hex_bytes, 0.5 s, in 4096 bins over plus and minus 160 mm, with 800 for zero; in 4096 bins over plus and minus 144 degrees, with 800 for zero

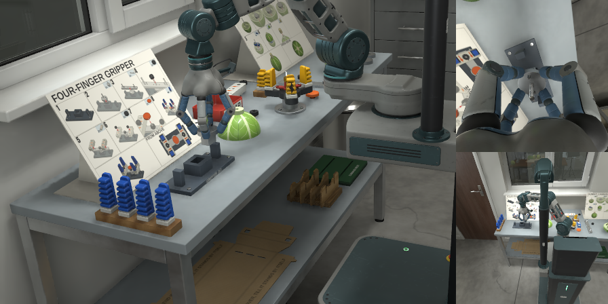R -103 591 1530, 0 100 0, -9 0 -100, 45, tips 0 -32 156, 32 0 157, 0 32 157, -33 0 157. Base. Camera 706, -3 40 92, 100 9 0

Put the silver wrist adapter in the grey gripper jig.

6C697B9157FD8007C2CF0800800800800800800800800800800800800800800800
